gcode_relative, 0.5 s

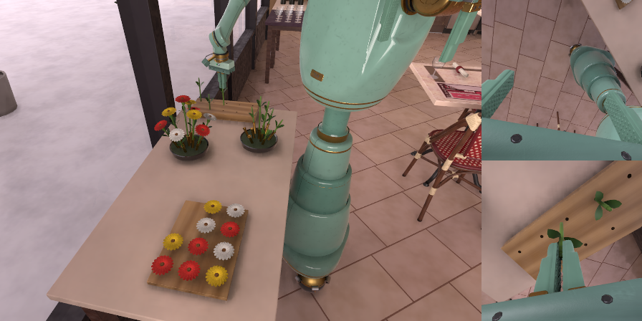R 280 -447 975, -3 -1 -100, 46 -89 0, 5. L 312 386 1394, 0 0 -100, 0 -100 0, 110. Base. Camera 817 686 1551, -38 -68 -63, -87 49 0

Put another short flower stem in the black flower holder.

T1 G91 G1 X26.6 Y105.2 Z4.8 A-3.1 B7.8 C-0.3 S0.0
